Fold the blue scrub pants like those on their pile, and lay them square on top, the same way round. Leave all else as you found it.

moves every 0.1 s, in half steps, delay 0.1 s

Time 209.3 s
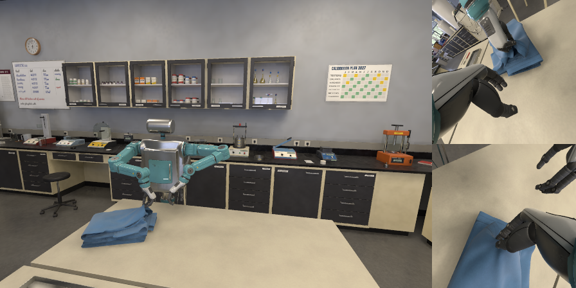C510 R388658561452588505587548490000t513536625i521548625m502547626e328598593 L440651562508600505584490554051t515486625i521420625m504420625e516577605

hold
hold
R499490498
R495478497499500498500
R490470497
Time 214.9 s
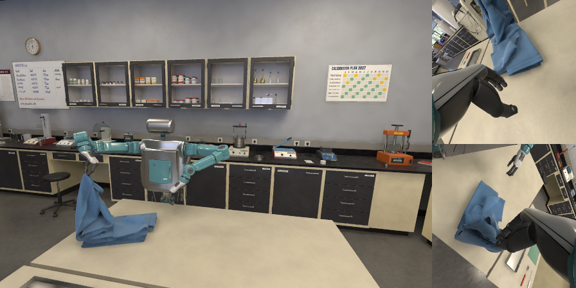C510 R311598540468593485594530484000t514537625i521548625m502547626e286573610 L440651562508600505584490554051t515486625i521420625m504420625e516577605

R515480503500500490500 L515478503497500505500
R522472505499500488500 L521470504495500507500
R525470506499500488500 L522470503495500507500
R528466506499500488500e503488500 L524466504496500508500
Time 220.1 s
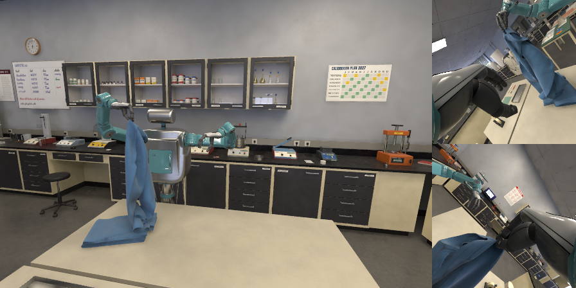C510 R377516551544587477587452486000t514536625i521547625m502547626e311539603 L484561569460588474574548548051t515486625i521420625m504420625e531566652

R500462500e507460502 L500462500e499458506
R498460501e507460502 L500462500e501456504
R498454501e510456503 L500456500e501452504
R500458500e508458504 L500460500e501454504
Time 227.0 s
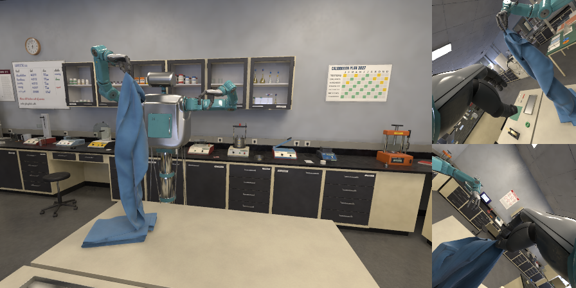C510 R377450551545587477586452486000t514536625i521547625m502547626e319474604 L484495569460588474574548548051t515486625i521420625m504420625e531491655

hold
hold
hold
hold
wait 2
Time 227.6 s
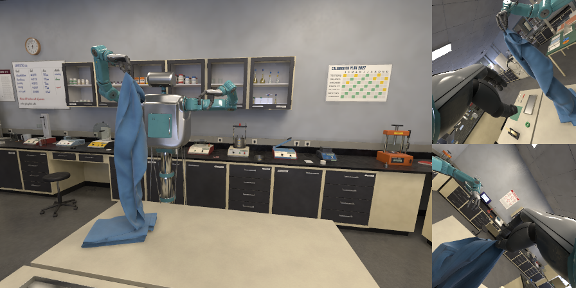C510 R377450551545587477586452486000t514536625i521547625m502547626e319474604 L484495569460588474574548548051t515486625i521420625m504420625e531491655

hold
hold
hold
hold
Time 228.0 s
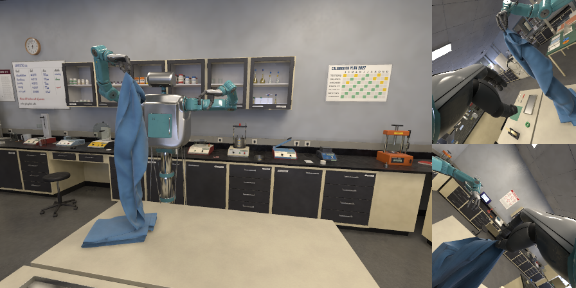C510 R377450551545587477586452486000t514536625i521547625m502547626e319474604 L484495569460588474574548548051t515486625i521420625m504420625e531491655

hold
hold
R498492501500502500500 L487502500496504501500t500496500i500501500m500501500
R497484502500504500500 L473502501488508501500t500492499i500504500m500502500
R494480502500506500500 L463502501483510501500t500497500i500501500m500501500
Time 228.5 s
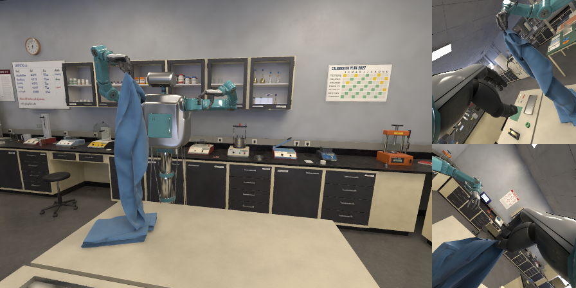C510 R377449551544587477586452485000t514536625i521547625m502547626e319473605 L482495568459587473574549545049t515485625i521420625m504420625e531491655

R494478502500506500500 L460502501483512501500t500501500i500502500m500502500
R491478502498506501500 L454504500483514501500
R491476502498508501500 L450504498480516500500
R488476501500508500500 L448506498477516500500
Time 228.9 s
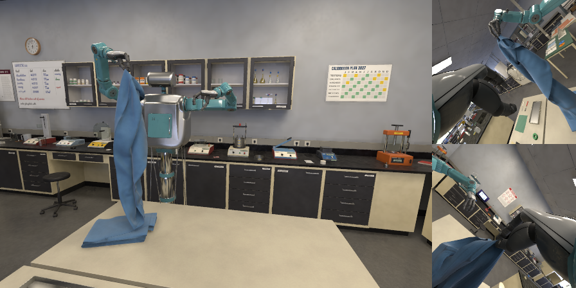C510 R376445551543587475586452482000t514536625i521547625m502547626e319471605 L474495568457584467577554534046t515483625i521422625m504422625e531492654

R487478503500508500500 L446506499476516501500
R485480504500508500500 L443506499476518501500
R485482504500510500500 L440504499474520503500
R484488502500512500500 L438506498474520503500
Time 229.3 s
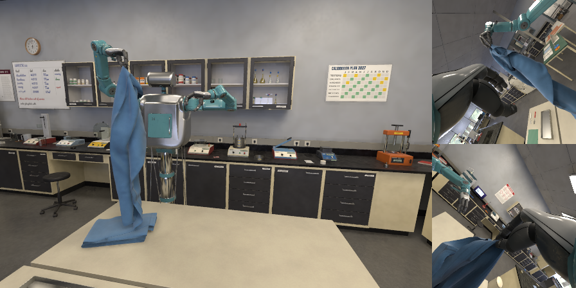C510 R373441552541587473584452476000t514536625i521547625m502547626e317467607 L461496567451576458580559511046t515484625i521423625m504422625e531492650

R482494504500512500500 L435506498473520501500
R480496503500514500500 L435506498473520501500
R478496505500516500500 L432508498471520502500
R475496504500518500500 L432508498470520501500
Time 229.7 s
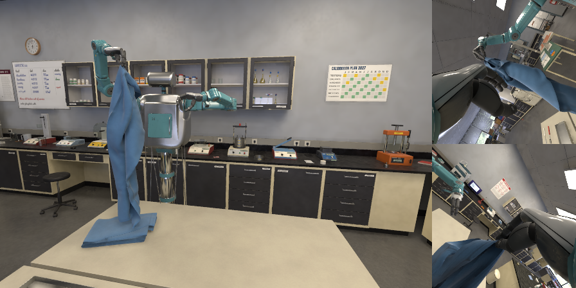C510 R370440552539587469582452469000t514536625i521547625m502547626e314468608 L449497567444568452580560491046t515484625i521423625m504422625e530492645

R475496504500516500500 L432508498470520501500
R474496503500516500500 L438506498473520501500
R475496504500514500500 L442506497476518501500
R472496504500514500500 L443506496476518501500
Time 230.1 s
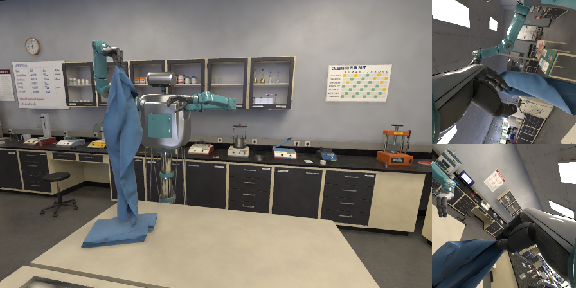C510 R363439552534587464577452458000t514536625i521547625m502547626e308470609 L433498566435555448576555465046t515484625i521423625m504422625e527492632

R471496505500516500500e487500503 L439506497473518501500e478526443
R468498505500518500500e479506509 L433506496473520501500e471534441
R468498505498516501500e474502513 L433506496473520501500e467538439
R465498504498516501500 L436506497473520501500e464538442
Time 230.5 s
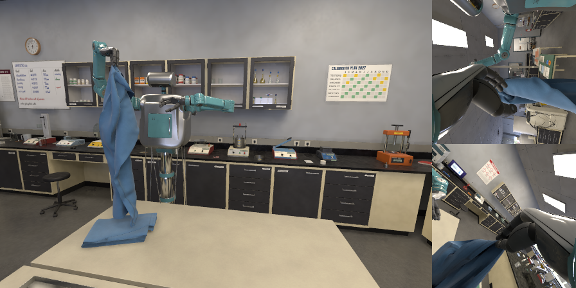C510 R358439553531587461572452450000t514536625i521547625m502547626e305471610 L421499565428546447570548447046t515484625i521423625m504422625e523496623

R464496506500516500500 L436506497473520501500e457544442
R465496504500514500500 L439506497474518503500e456542448
R465496504500514500500 L443506496476516501500e452544452
R465498504501514502500 L446506497477516500500e451536454
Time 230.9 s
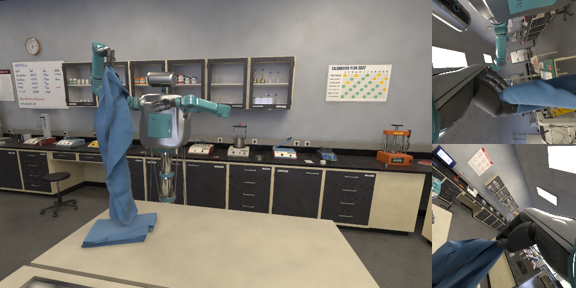C510 R349439553525587457566452442000t514536625i521547625m502547626e299471613 L406500564420534451559535428046t515484625i521423625m504422625e512507609

R468498505501514502500 L449506497478516502500e455524459
R470498504500512500500 L452504497480514500500e459514464
R471496505500512500500 L456504496480512500500e460512468
R474496505500510500500 L460502498483512501500
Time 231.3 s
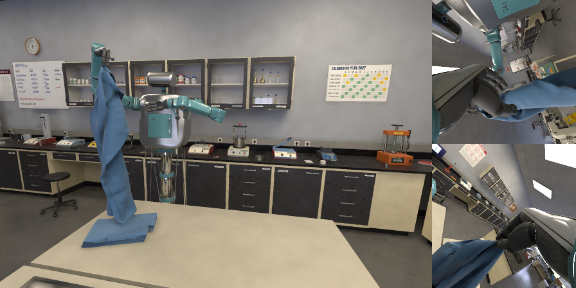C510 R343439554521587456561452436000t514536625i521547625m502547626e296471615 L396501564415527455551525418046t515484625i521423625m504422625e505511602

R475498504500508500500 L465504497486512501500
R481500502500506500500 L473502498490508500500
R491498502
L498500501
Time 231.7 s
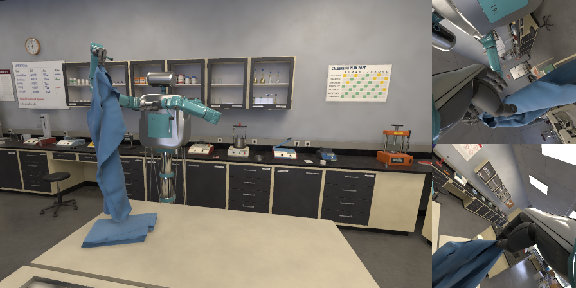C510 R338439554519587454556452432000t514536625i521547625m502547626e294472617 L388501563411521459544516412046t515484625i521423625m504422625e497513597

L504500502500500500500
hold
hold
hold
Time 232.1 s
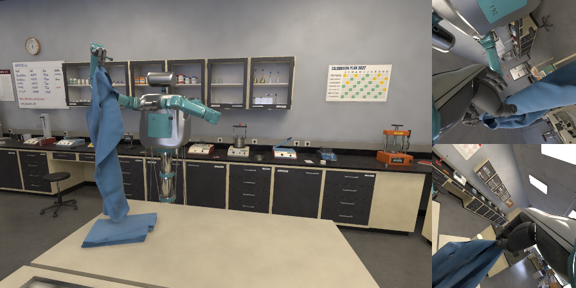C510 R338439555519587454556452432000t514536625i521547625m502547626e294471617 L388501563411521459544515412046t515484625i521423625m504422625e497513597

hold
L500500500 B500506503
B500515507
B501525511
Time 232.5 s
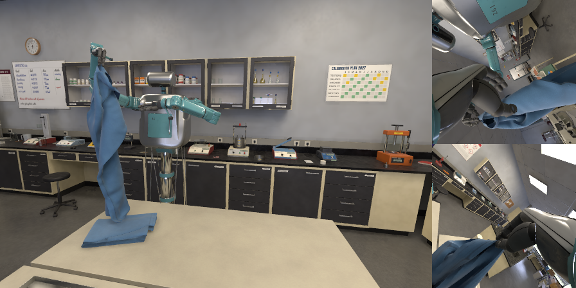C510 R339439554519587454557452433000t514536625i521547625m502547626e297471616 L389501563411522459545515412046t515484625i521423625m504422625e501513598

B502533515
B502541519
B502548522
B502555525
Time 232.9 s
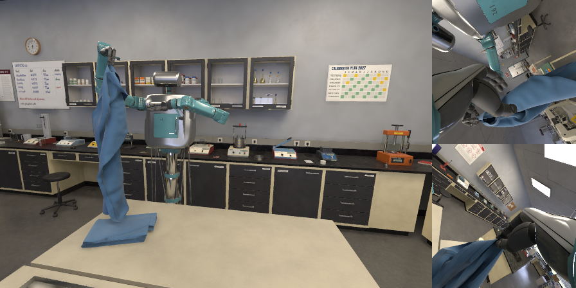C510 R358439549521587455560452435000t514536625i521547625m502547626e311472609 L407501560413521455548515414046t515484625i521423625m504422625e515513599

B502560527
B501564529
B501566530
B502567531
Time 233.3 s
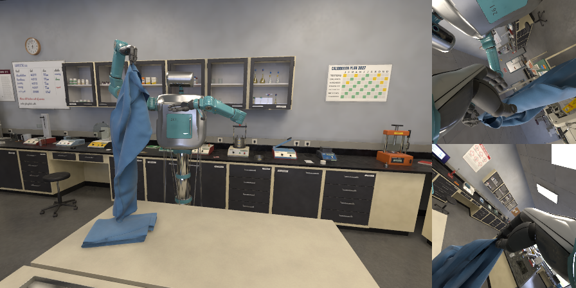C510 R399439541525587457565452441000t514536625i521547625m502547626e351471595 L447502557418521447556515419046t515484625i521423625m504422625e555513607

B502568531
B502567531
B502564530
B502561528
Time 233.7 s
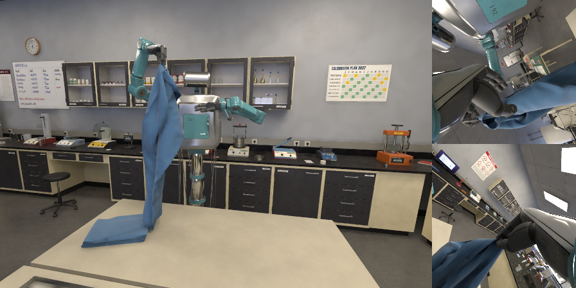C510 R441439537529587460571453448000t514537625i521547625m502547626e388471586 L488501557423521440564515425046t515484625i521423625m504422625e590513617

B501556525
B501550523
B502543520
B502536516
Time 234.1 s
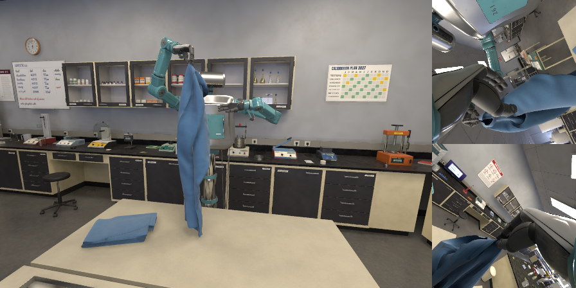C510 R476439537532587462575453453000t514537625i521547625m502547626e416471582 L521501561428521434569516430046t515484625i521423625m504422625e616513628

B501527512
B501518509
B501509505
B502504502
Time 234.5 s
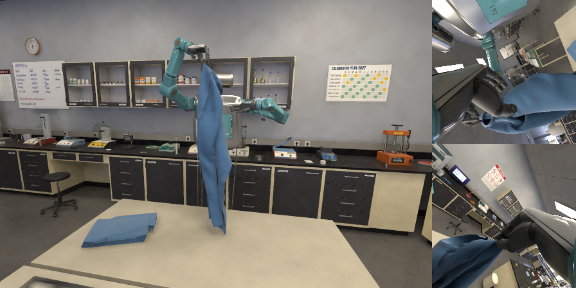C510 R491439538533587463576453456000t514537625i521547625m502547626e428471581 L535501563430521431572516432046t515484625i521423625m504422625e626513632

B505506503
B511514507
B516522511
B522529515
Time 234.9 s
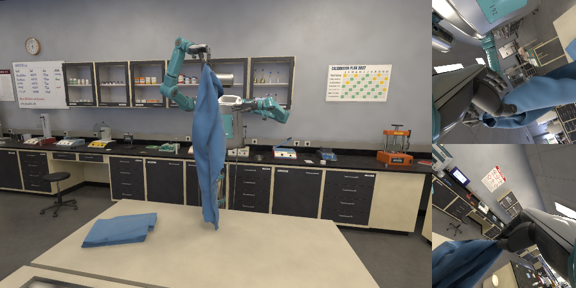C510 R494439535534587464576452457000t514537625i521547625m502547626e435472576 L539501561432522430573515433046t515484625i521423625m504422625e632513631

B526535518
B530540520
B533544523
B536548525
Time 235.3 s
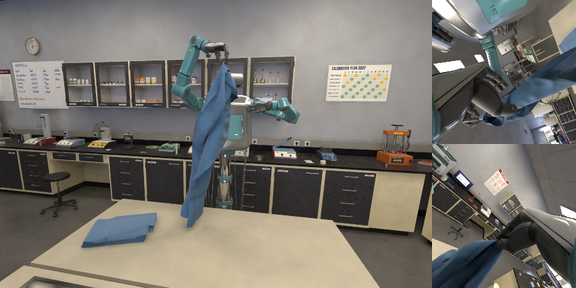C510 R518439527535587466579452461000t514537625i521547625m502547626e453472567 L561501556435521427576515437046t515484625i521423625m504422625e648513630

B538552526
B540554527
B541555528
B541554528
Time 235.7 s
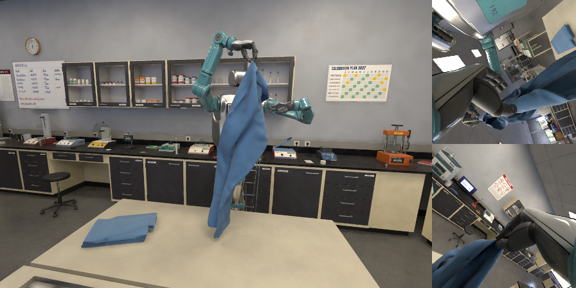C510 R561439516538587469582453468000t514537625i521547625m502547626e496471547 L600501548442521421581515444046t515484625i521423625m504422625e683513630

B540554528
B538552527
B537549526
B534546524
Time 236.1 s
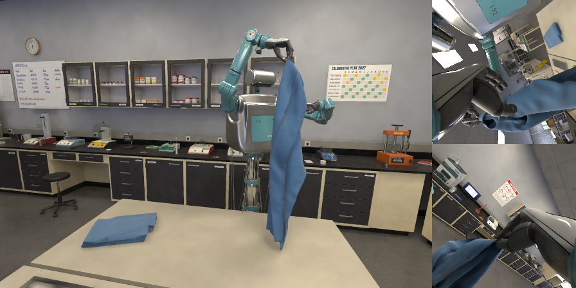C510 R600439509541587472584453475000t514537625i521547625m502547626e533471535 L637502544449521417586516451046t515484625i521423625m504422625e712513633

B531542521
B527536518
B523530516
B519524513
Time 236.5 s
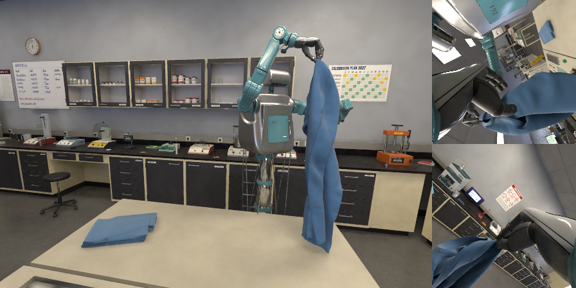C510 R631439506542587475586453481000t514537625i521547625m502547626e559471528 L665502543454521414589516457046t515484625i521423625m504422625e732513637

B514518509
B508511505
hold
hold
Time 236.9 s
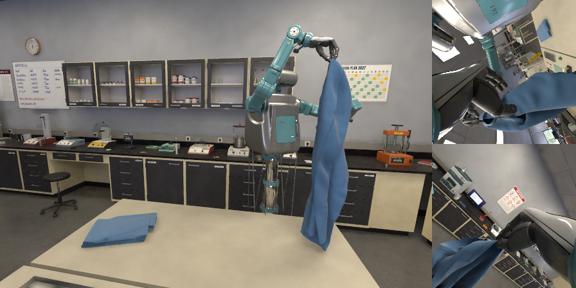C510 R642439505543587476586453483000t514537625i521547625m502547626e568471526 L676502543456521413590516459046t515484625i521423625m504422625e739513638

hold
hold
hold
hold
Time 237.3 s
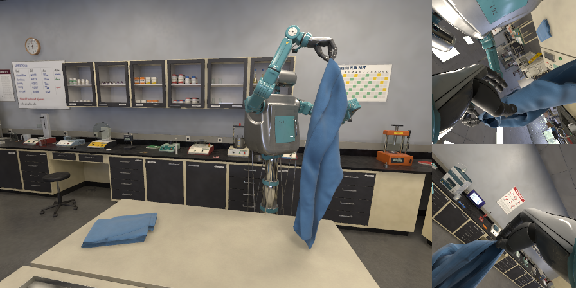C510 R640439505543587476586452483000t514537625i521547625m502547626e567471526 L674501543456521413590515459046t515484625i521423625m504422625e739513638

hold
hold
hold
hold
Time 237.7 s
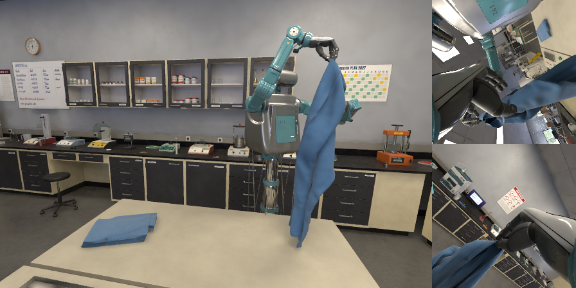C510 R641439505543587476586452483000t514537625i521547625m502547626e567471526 L675501543456521413590515459046t515484625i521423625m504422625e739513638

hold
hold
hold
hold
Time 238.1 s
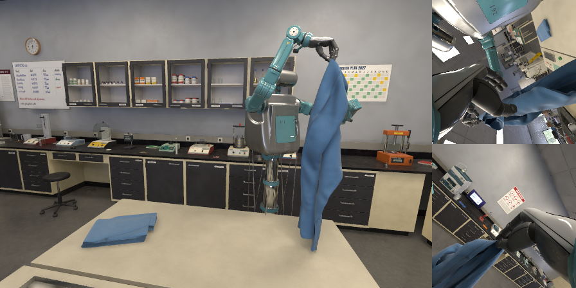C510 R641439505543587476586452483000t514537625i521547625m502547626e568471526 L675501543456521413590515459046t515484625i521423625m504422625e739513638

hold
hold
hold
hold
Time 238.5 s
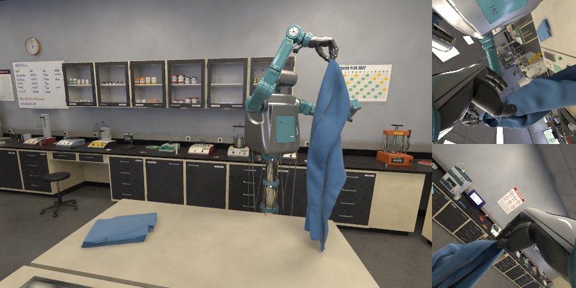C510 R641439505543587476586452483000t514537625i521547625m502547626e567471526 L675501543456521413590515459046t515484625i521423625m504422625e739513638

hold
hold
hold
hold
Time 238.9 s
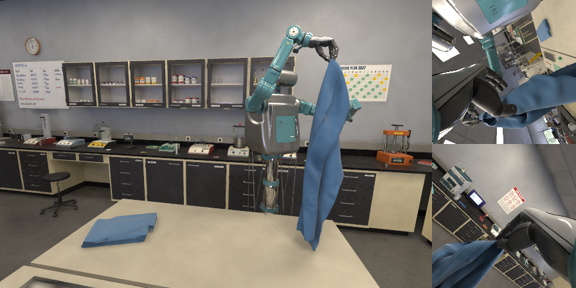C510 R641439505543587476586452483000t514537625i521547625m502547626e567471526 L675501543456521413590515459046t515484625i521423625m504422625e739513638

hold
hold
hold
hold
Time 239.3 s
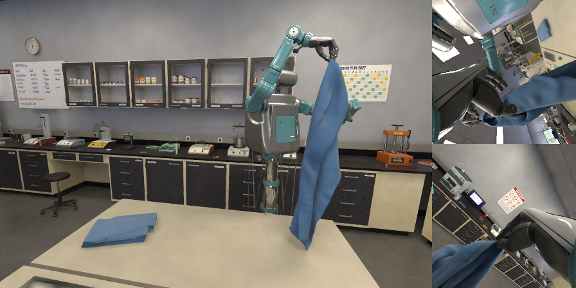C510 R641439505543587476586452483000t514537625i521547625m502547626e567471526 L675501543456521413590515459046t515484625i521423625m504422625e739513638

hold
hold
hold
hold
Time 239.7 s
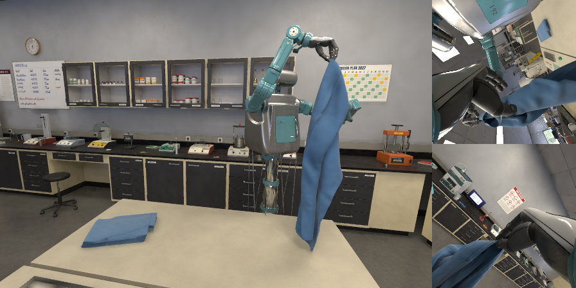C510 R641439505543587476586452483000t514537625i521547625m502547626e567471526 L675501543456521413590515459046t515484625i521423625m504422625e739513638

hold
hold
hold
hold
